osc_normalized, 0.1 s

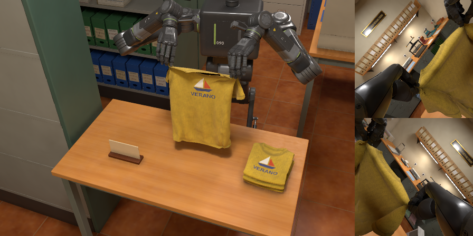R 462 -193 470, 38 -9 -92, 91 24 35, 0, tips 16 39 124, 22 50 126, 4 47 125, -13 47 122, -28 49 109. L 507 66 470, 38 -4 -92, -79 50 -35, 0, tips 14 -39 124, 22 -51 126, 4 -51 127, -13 -47 122, -28 -49 110. Base. Camera 1717 157 1260, -75 -20 -64, -22 98 -5

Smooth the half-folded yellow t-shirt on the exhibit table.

[0.000, 0.000, 0.000, 0.000, 0.000, 0.000, 1.00, 0.000, 0.000, 0.000, 0.000, 0.000, 0.000, 0.000, 0.000, 0.000, 0.000, 0.000, 0.000, 0.000, 0.000, 0.000, 0.000, 0.000, 0.000, 0.000, 0.000, 0.000, 1.00, 0.000, 0.000, 0.000, 0.000, 0.000, 0.000, 0.000, 0.000, 0.000, 0.000, 0.000, 0.000, 0.000, 0.000, 0.000, 0.000, 0.000, 0.000]
